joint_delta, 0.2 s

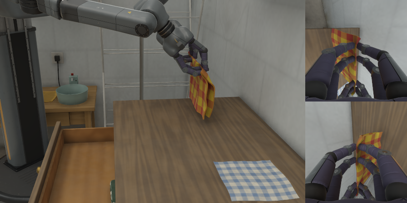R joints 75 -3 -75 21 -87 41 -33, 915 140 992, 50 50 -71, -51 -50 -71, 0, tips 23 -5 176, 22 14 176, -22 12 176, -22 -7 177. L joints 105 29 -125 77 -118 71 103, 793 262 991, 50 50 -71, 51 50 70, 0, tips 21 8 176, 22 -11 175, -22 -11 175, -22 9 176. Torso joints 705. Camera 1467 -866 1314, -57 73 -38, 79 62 1

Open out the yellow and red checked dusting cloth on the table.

R500501500502500500500499t499534477i500451467m500452467r500549463 L500500500501499500502499t501467478i500546469m500546468r500453466
